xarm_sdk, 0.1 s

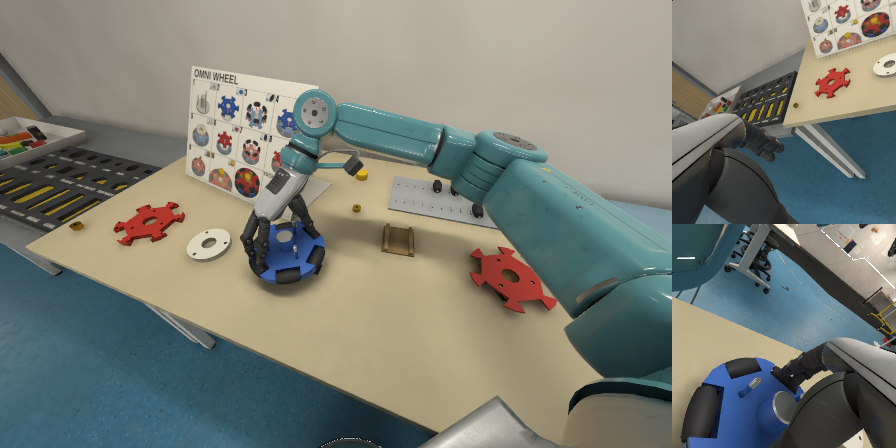R 500 -51 64, -5 1 -100, -32 95 2, 96, tips 16 -11 123, 24 105 125, 6 105 126. L 331 438 268, 0 0 -100, -100 0 0, 96, tips 15 12 123, 21 -106 124, 4 -106 125. Base. Head -23 44. Camera 202 -31 384, 66 -27 -70, -38 -92 0
right.set_servo_cartesian([499.9, -51.0, 64.1, 178.6, -2.4, -161.5])
right.set_gripper_position(850)
right.move_thumb(15.6, -10.9, 123.5)
right.move_index(24.1, 104.6, 124.7)
right.move_middle(6.3, 104.9, 125.7)
left.set_servo_cartesian([330.9, 437.5, 268.0, 180.0, 0.0, -90.0])
left.set_gripper_position(850)
left.move_thumb(15.1, 12.0, 123.1)
left.move_index(21.2, -105.7, 124.2)
left.move_middle(4.0, -106.2, 125.3)
base.move(0.0, 0.0, 0.0)
head.move(-22.5, 44.3)

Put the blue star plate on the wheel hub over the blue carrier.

right.set_servo_cartesian([499.9, -51.1, 67.8, 178.6, -2.4, -161.5])
right.set_gripper_position(846)
right.move_thumb(15.7, -12.6, 123.1)
right.move_index(24.1, 106.4, 123.8)
right.move_middle(6.3, 106.0, 125.4)
head.move(-22.4, 44.3)
